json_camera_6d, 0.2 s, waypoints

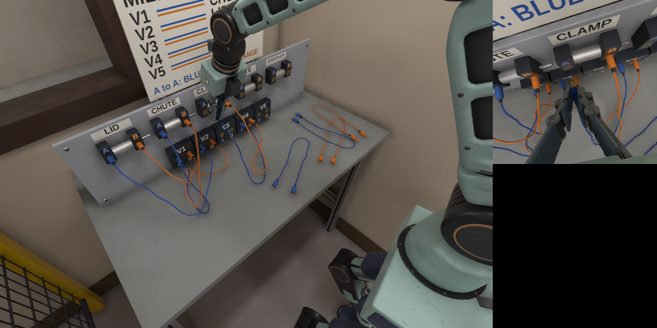R -89 -150 720, -23 43 88, 76 -48 43, 12. Camera 1420, -4 -69 -72
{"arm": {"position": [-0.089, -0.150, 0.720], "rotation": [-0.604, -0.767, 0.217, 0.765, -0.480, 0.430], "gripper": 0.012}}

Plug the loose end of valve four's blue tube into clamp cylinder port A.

{"arm": {"position": [-0.100, -0.153, 0.734], "rotation": [-0.597, -0.776, 0.204, 0.768, -0.479, 0.425], "gripper": 0.000}}
